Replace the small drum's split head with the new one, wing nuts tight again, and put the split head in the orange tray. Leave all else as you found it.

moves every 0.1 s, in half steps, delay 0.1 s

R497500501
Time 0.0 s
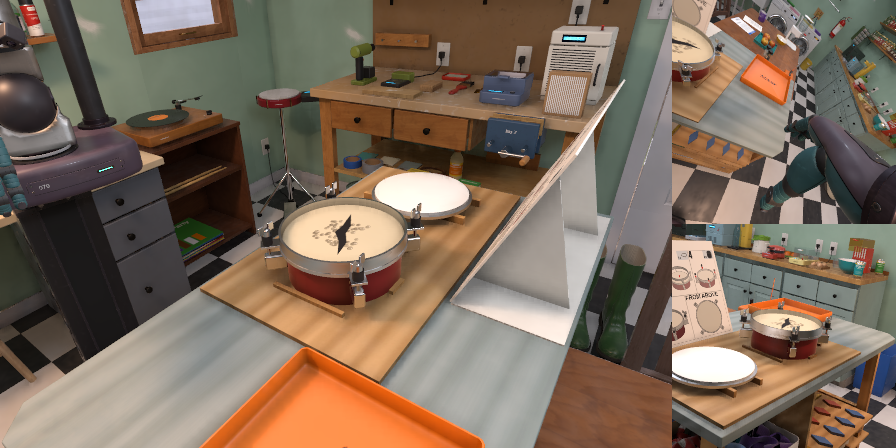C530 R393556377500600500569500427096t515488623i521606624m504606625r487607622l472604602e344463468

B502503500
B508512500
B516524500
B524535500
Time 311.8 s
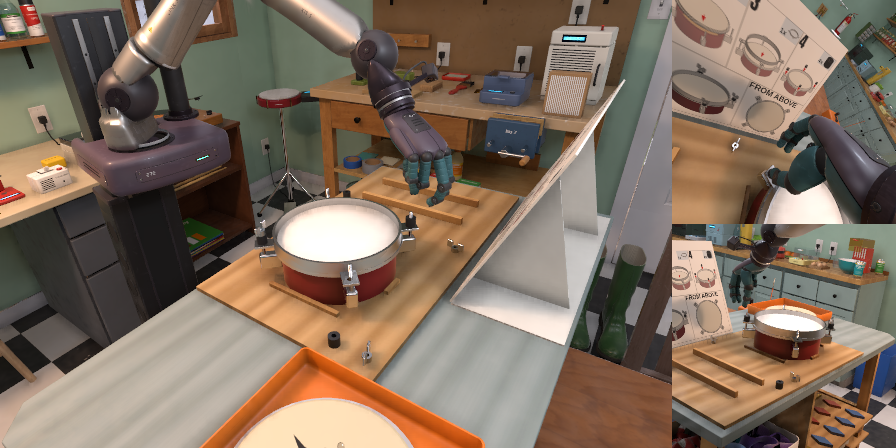C530 R537583414500600500560500420032t516523624i524570625m507570625r490540566l479539560e454489480

R516498504500450500500
R516496502500450500500
R516496504501450498500
R516496504501452498500
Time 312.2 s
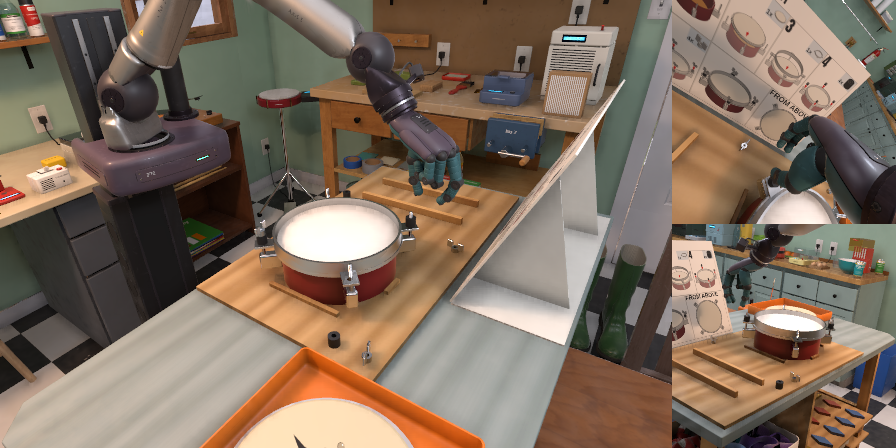C530 R540583415499600500580500440030t515524624i524569625m507570625r490540566l479539560e450486468

R517498507501452498500
R517498505501452498500
R513498505501450498500
R512498503501450498500
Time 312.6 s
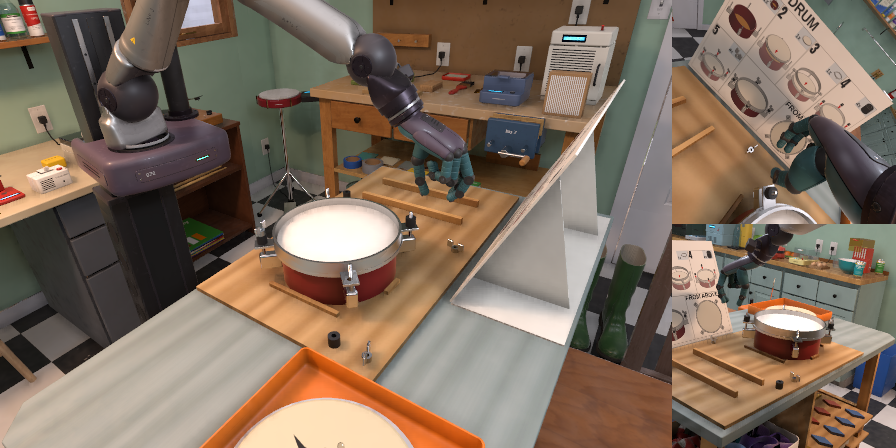C530 R543583416500600500594500465030t515524624i524569625m507570625r490540566l479539560e446487454

R512498503501450498500
R512500503500450500500m500499500
R514502503500452500500
R514502503500452500500
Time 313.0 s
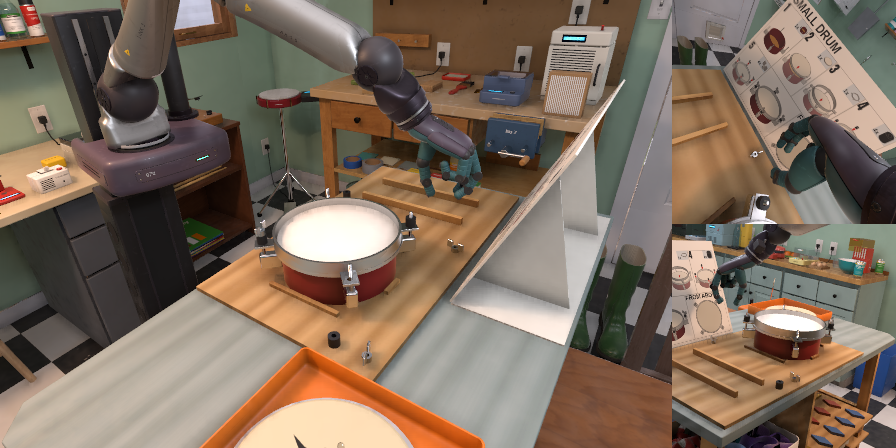C530 R546583416500600499600500493030t515524624i524569625m507569625r490540566l479539560e443492441

R514502503503452499500
R512502503503450499500t500501500i500499500
R508504501501450498500
R507506503500450500500
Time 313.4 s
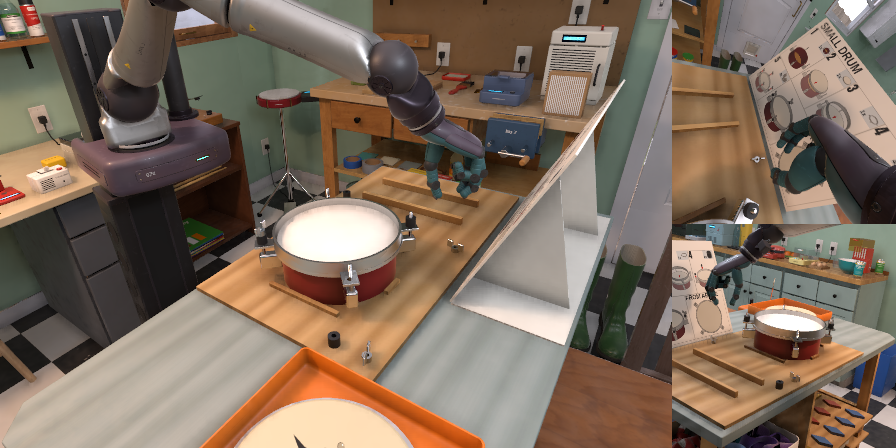C530 R549583417500600500598500521030t515524624i524569625m507569625r490540566l479539560e443500432

R507506503500452500500
R510516502500456500500
R517534505500468500500
R521558506500480500500
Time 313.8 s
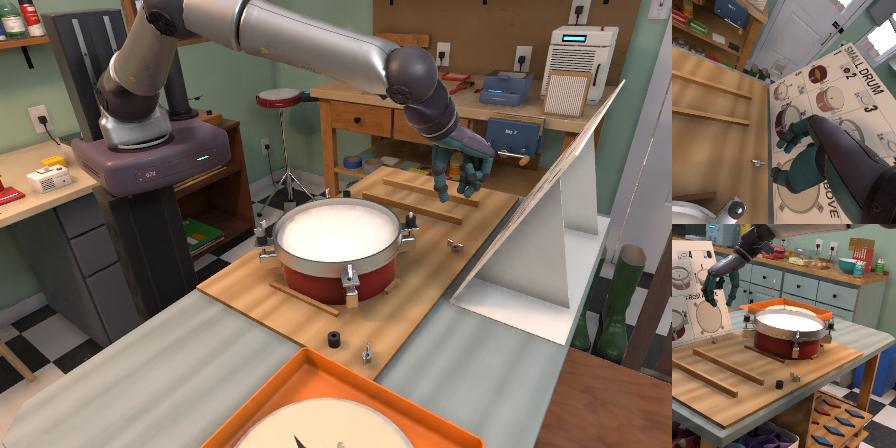C530 R550585417500600499588500547028t515525624i524568625m507569625r490540566l479539560e446509427

R517576507
R507580505
R499566502
R497546501
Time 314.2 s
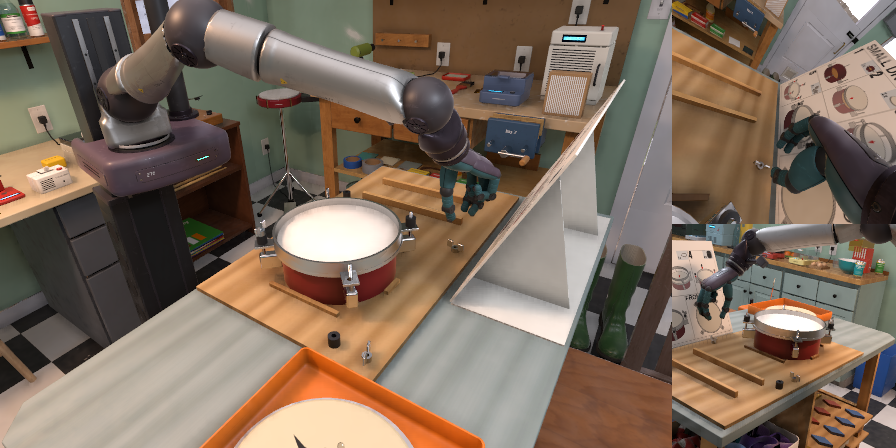C530 R554596418500600499584501555028t515525624i524568625m507569625r490540566l479539560e451519425

R497524501
hold
hold
hold
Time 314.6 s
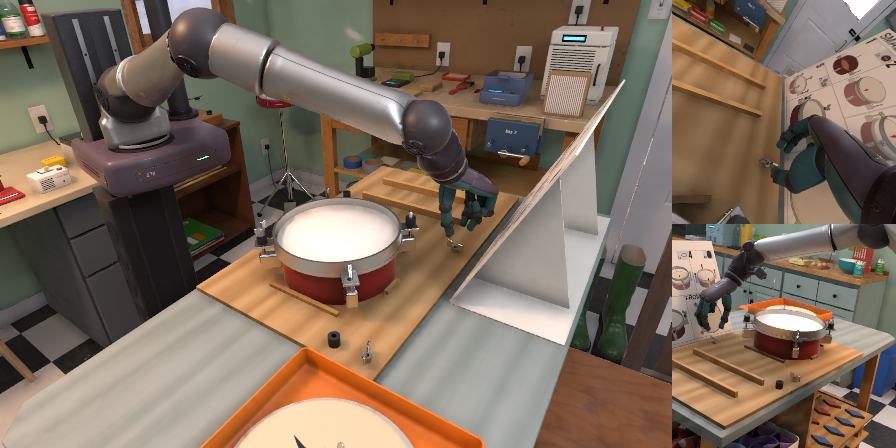C530 R554602418500600499584500555028t515525624i524568625m507569625r490540566l479539560e452522425

hold
R496514500501496498500t500502500m500499500
R495528502501494498500t501507499i500498500m500497499r500500499l500500499
R496538500502492501500t500503500i500499500m500499500r499500500l501500500
R496534500500494500500t500499500r500500501
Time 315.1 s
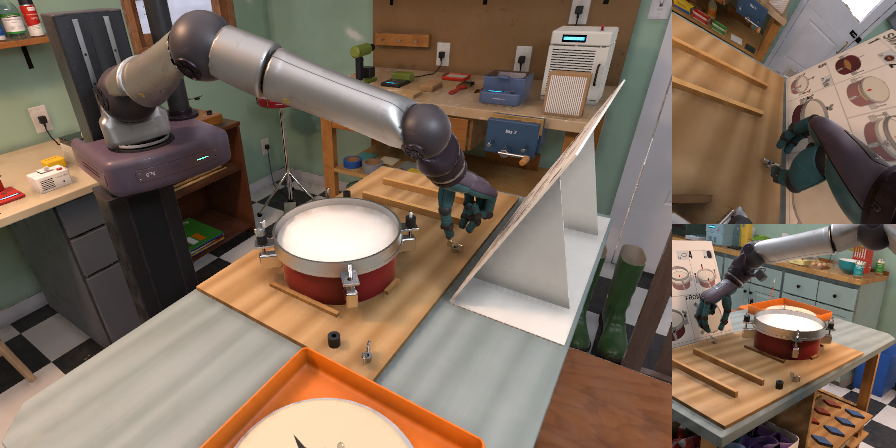C530 R554604419500600500583500556025t515527624i524568625m507568625r490540565l479539559e452523424

R497528501500496500500r500500501
R497522501
hold
hold
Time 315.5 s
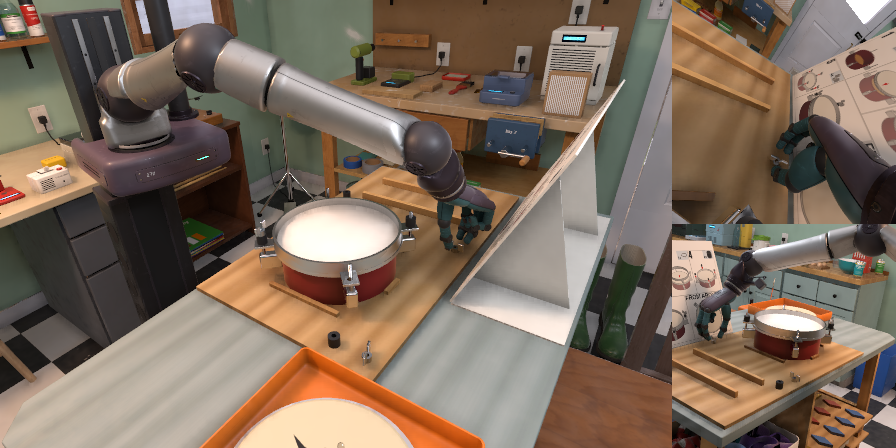C530 R554610419500600500581500558026t515527624i524567625m507567625r490540566l479539560e454527424

hold
Rt500505500i500496500m500495500
hold
Rt500505500i500496500m500495500
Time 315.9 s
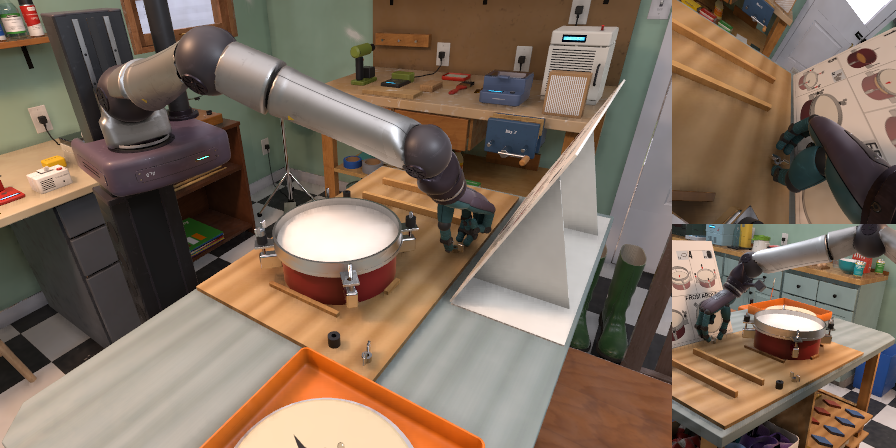C530 R554610419500600500581500558021t515529624i524565625m507565625r490540566l479539560e454528424

Rt500504500i500496500m500495500
Rt500504500i500496500m500495500
Rt500504500i500496500m500495500
Rt500504500i500495500m500495500
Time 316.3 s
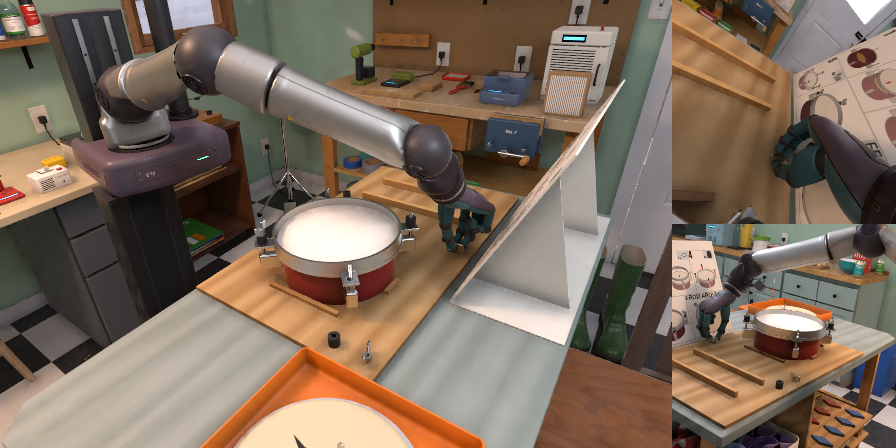C530 R554610419500600500581500558010t515534624i524560625m507559625r490540566l479539560e454528424

Rt500504500i500495500m500495500
Rt500504500i500495500m500495500
Rt500505500i500495500m500495500
Rt500505500i500495500m500500499
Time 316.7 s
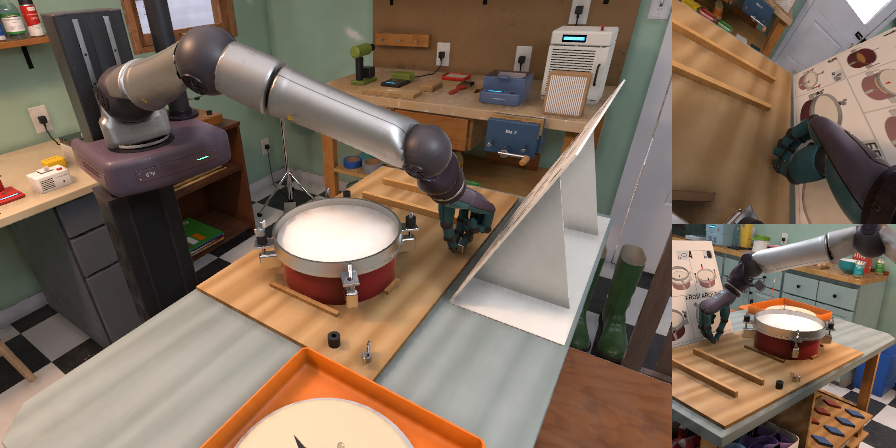C530 R554610419500600500581500558001t515538625i524554625m507553626r490540566l479539560e454528424

Rt500503498i499499499m499497498
Rt501508496i499497498m499495497r500500498l500500498
Rt501513494i498495497m499492496r500500497l500500497
Rt501514495
